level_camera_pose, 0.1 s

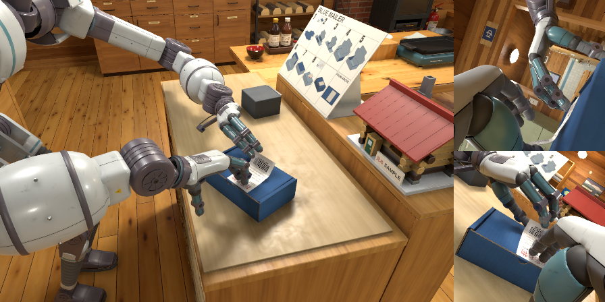R -21 535 594, 24 95 19, 76 -31 57, 110, tips 21 -7 154, 30 123 155, 6 123 155. L 65 489 700, 62 48 -62, 19 68 71, 40, tips 22 -28 154, 30 -88 155, 5 -88 154. Base. Camera 1388, 0 57 82, 100 1 0
R495634398524595519576469557110t500500500i500500500m500500500 L516622425562548438519568571040t500500500i500500500m500500500 B500500500

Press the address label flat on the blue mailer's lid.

R495635398524595519576469557109t500501500i500499500m500499500 L516622425561548438519568571039t500499499i500499500
